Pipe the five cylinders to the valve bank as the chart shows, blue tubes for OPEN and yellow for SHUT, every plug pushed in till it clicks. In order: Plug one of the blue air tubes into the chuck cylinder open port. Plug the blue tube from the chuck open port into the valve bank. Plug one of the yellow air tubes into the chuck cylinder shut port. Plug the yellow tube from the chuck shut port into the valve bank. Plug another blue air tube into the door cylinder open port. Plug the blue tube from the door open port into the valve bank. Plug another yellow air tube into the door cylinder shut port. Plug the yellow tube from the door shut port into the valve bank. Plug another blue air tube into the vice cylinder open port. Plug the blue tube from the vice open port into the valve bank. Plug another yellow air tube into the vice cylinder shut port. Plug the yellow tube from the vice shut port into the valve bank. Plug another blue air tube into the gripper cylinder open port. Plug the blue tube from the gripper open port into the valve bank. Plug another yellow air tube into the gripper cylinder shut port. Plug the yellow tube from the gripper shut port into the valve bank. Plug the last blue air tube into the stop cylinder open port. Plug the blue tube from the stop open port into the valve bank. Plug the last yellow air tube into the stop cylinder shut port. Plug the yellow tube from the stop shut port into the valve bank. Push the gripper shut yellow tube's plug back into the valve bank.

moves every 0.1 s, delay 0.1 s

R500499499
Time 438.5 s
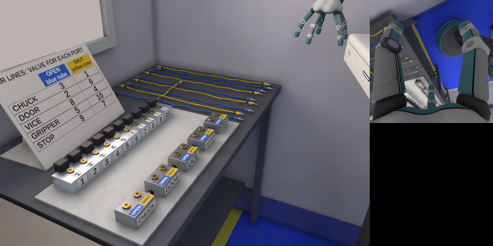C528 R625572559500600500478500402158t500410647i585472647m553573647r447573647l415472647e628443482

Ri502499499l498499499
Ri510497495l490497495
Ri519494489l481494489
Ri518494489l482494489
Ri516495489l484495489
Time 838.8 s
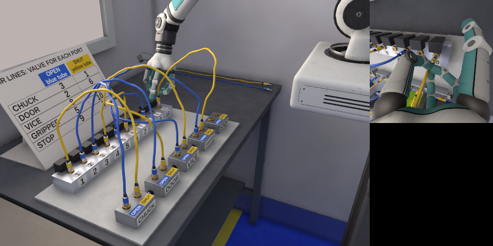C528 R472618530484595472597520512000t500493633i589471645m503503631r493508633l411471645e542491499

R501505500
hold
R501503499
hold
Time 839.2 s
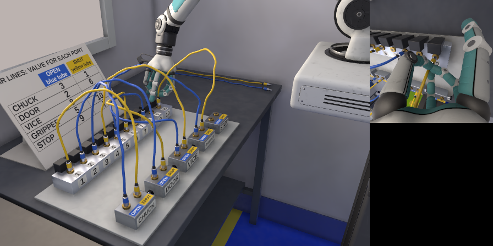C528 R472619530484595472597520512000t500493633i589471645m503503631r493508633l411471645e542492499

hold
hold
R502504499
R502507499
R502509499
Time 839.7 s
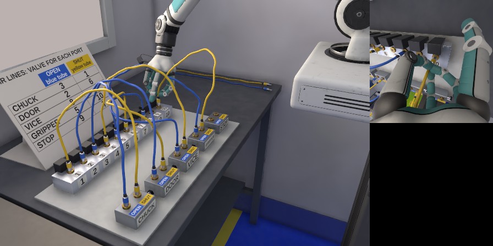C528 R472620530484595473597520512000t500493633i589471645m503503631r493508633l411471645e542492499

R502510499
R502511499
R502512498
hold
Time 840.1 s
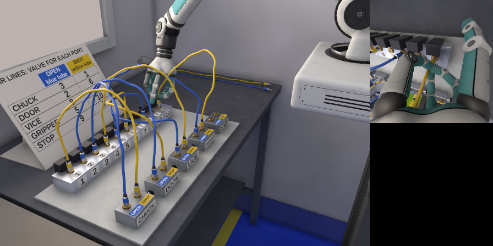C528 R472622530484595473597520512000t500493632i589471645m504503631r493508633l411471645e541494500

R502508498
hold
hold
R502504499
R502500499
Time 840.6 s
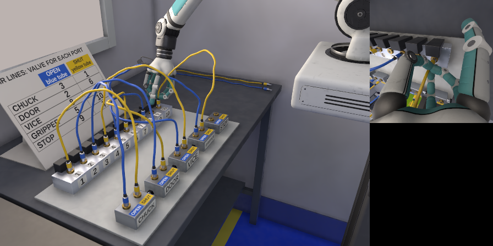C528 R472622530484595473597520512000t500493632i589471645m504503631r493508633l411471645e541494500

R502498499
R501496499
R501496499
hold
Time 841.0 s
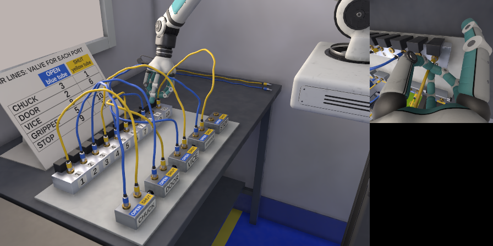C528 R472621530484595472597520512000t500493633i589471645m504503631r493508633l411471645e541493500

hold
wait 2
R501498499
hold
hold
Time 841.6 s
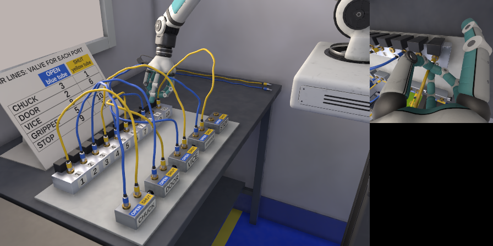C528 R472620530484595472597520512000t500493633i589471645m504503631r493508633l411471645e541493499

Rr511486486
Rt500510490i506498497m495495493r508490490l494498497
R501497500t500498497i515495491m502504499r501499496l484495491
Rt500489500i515495490m507511501r497506499l483495489
Rt500488500i513496491m507511502r496507499l484495488
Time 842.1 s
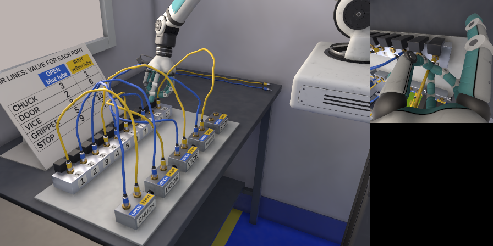C528 R472620530485595472597519512002t500491632i599468640m505505630r492509633l400467640e541492499

Ri510497492r496506500
Rt500497500r498503500l494498494
Ri505498496
hold
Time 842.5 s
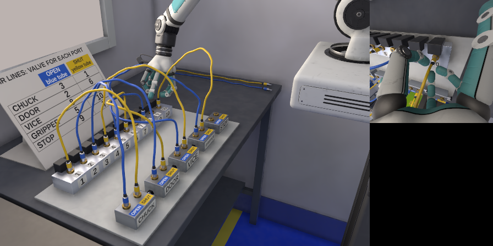C528 R472620530484595472597520512021t500481632i610464631m511515632r489515632l389464630e542492499

R501498499
R501495500l500500501
R501488502503500498500
R502480505508499496500l500500501
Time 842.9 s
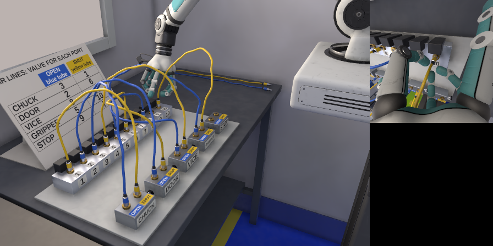C528 R472618530485595473597519512021t500481632i613463629m511515633r489515632l387463629e542492499

R502470509516498492500
R503461514523498489500
R503452518527499490500l499500499
R503448519529499492500l498499498
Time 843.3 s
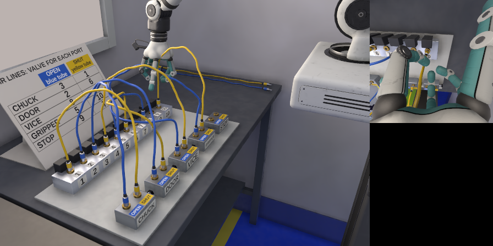C528 R473604536497600499598503518021t500481632i612463629m511515633r489515632l389464631e543482492

R503444517525498494500
R503441515518497497500
R505441513509495499500
R508445513501493499500
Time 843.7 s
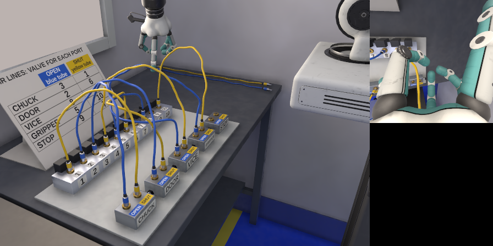C528 R474579544502595531598491520021t500481632i612463629m511515633r489515632l387463629e548469481

R517457519495493499500
R527471527492495500500
R537484535490498500500
R544494539489498500500
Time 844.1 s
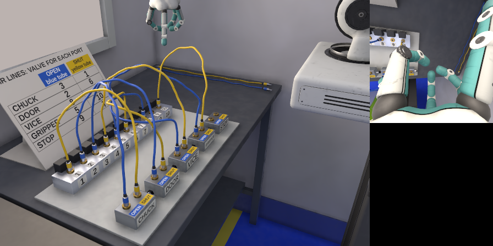C528 R483563554500597523595493530021t500481632i612463629m511515633r489515632l387463629e557462482

R544502536489492500500
R542506530492483500500
R538512522495472499500
R534517515498464499500
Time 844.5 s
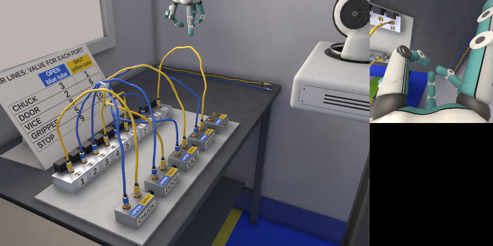C528 R501565568498600509588498548021t500481632i612463629m511515633r489515632l387463629e565463491

R531520511499460499500
R531520510499459499500
R530520510500459499500
R530521510500458499500
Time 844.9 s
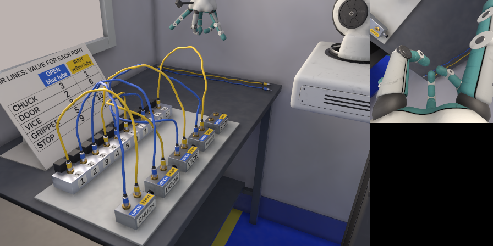C528 R515574574495600504544498590021t500481632i612463629m511515633r489515632l387463629e569464496

R530521510500458499500
R531520510500458499500
R531520511500457499500
R531521510500456499500
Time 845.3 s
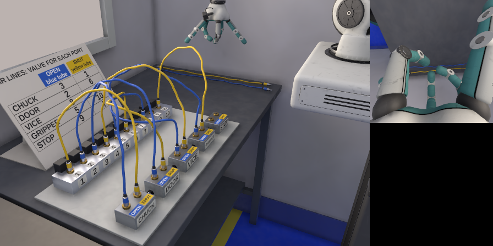C528 R528583578495600501481498598021t500481632i612463629m511515633r489515632l387463629e573466502

R531521510500456499500
R532522510501456499500
R533522511501455499500
R533522511501455499500
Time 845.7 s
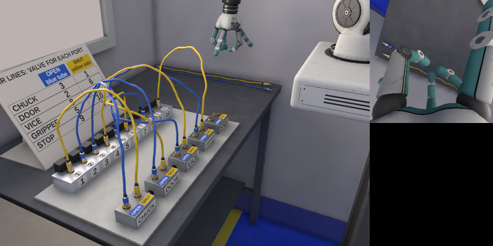C528 R542594583496600498424499564021t500481632i612463629m511515633r489515632l387463629e577470508

R532521511501455499500
R532521510502454499500
R532522510502454499500
R532522510501455499500
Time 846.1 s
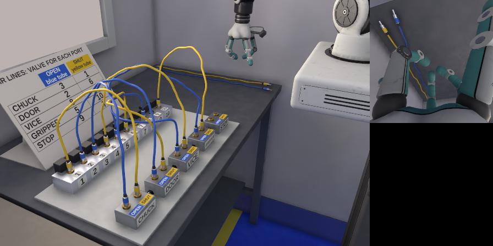C528 R556604589499600498400499500021t500481632i612463629m511515633r489515632l387463629e581476515

R532522510501455500500
R533522510502455500500
R532523510502458500500
R530525509501466500500
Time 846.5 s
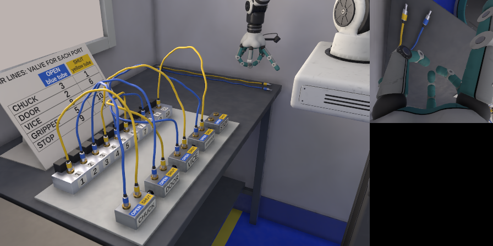C528 R571614594500600499423500436021t500481632i612463629m511515633r489515632l387463629e586482521

R528528508501476500500
R525530508501487500500
R520527505501495500500
R510514502
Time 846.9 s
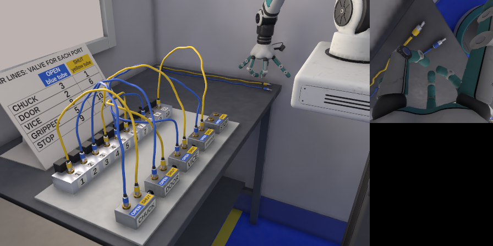C528 R582627598500600499446499416021t500481632i612463629m511515633r489515632l387463629e592491527

R503503499
hold
hold
hold
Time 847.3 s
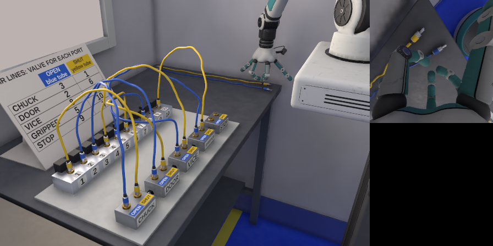C528 R584630599500600500447500415021t500481632i612463629m511515633r489515632l387463629e593493529

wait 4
R499499498
hold
hold
hold
R501513500
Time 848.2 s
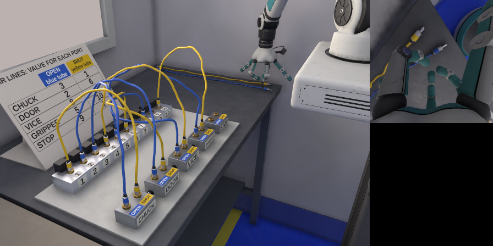C528 R583630599500600500447500415021t500481632i612463629m511515633r489515632l387463629e593493528

R500526501
R500526500
R500518499500501501500
R500512498
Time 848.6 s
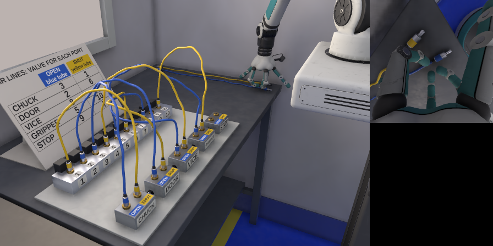C528 R583639599500600500447500416021t500481632i612463629m511515633r489515632l387463629e592500531

R500508499
R500504499
hold
Rt500500501r500499501
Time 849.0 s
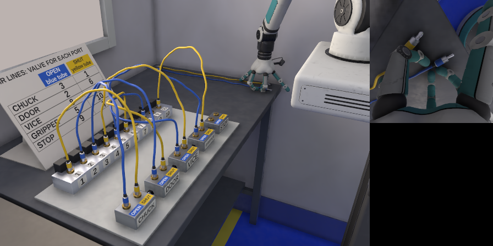C528 R583643599499600500446499416021t500481632i612463629m511515632r489515632l387463629e592503532

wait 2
Rt500503500m498498500r502498500
Rt500504500m497496500r503496500
Rt500504500
Rt500504501m498496501r503496501
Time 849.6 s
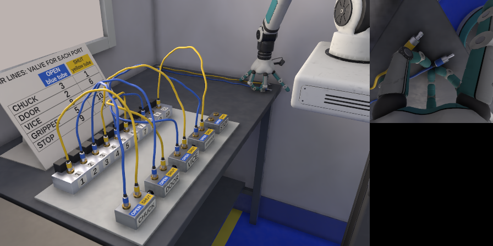C528 R583643599499600500446499416014t500485632i612463629m509512632r491512632l387463629e592503532

Rt500504501m498497501r503496501
Rt500504501m497496501
Rt500505500m497496500r503496500
Rt500505500m496496500r504495500
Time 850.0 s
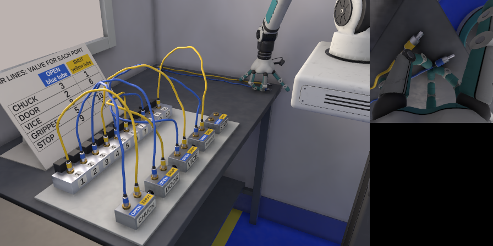C528 R583642599499600500446499416006t500489633i612463629m507509633r493509633l387463629e592503532

Rt500501499m496495501r504494501
Rt500504497m497497497r503497497l501500501
Rt500509494i497501503m495494494r505494494l503501503
Rt500513490i494502505m493492491r507492491l506502506
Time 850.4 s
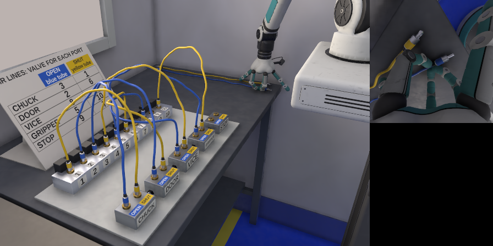C528 R583642599499600500446500416003t500489634i612463630m506507634r494507634l387463629e592503532

R501498499t500513491i494502505l507503507
R501491498i494502505l507503506
R501480498t500510492i494502505r506492492l507502506
R501470499t500507494i494502505m495494494r505494494l505502504
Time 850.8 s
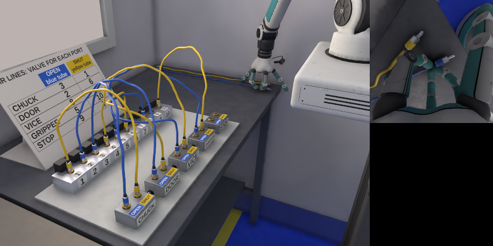C528 R583640599499600499446499416003t500491634i605466636m506507634r494508634l396466637e593502532

R498466495500502500500t500506495i494502504m496495495r504495495l503501502
R494468488501506500500
R487474477501513501500t500507495
R480483465502520503500i496501502l502501501
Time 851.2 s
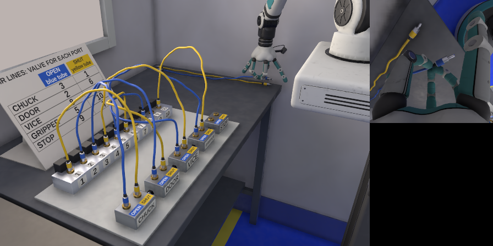C528 R581626596499600501440500420003t500491634i598468641m506508634r494508634l400468640e592491527

R475491456503525503500i495502503r505494495l503501502
R471497449503529503500t500508494i495502503m495493494r505493494l503501502
R471499449503529503500t500509493i496502502r506493493l503501502
R473500453503527502500t500510492m494492493r506492492l502500501
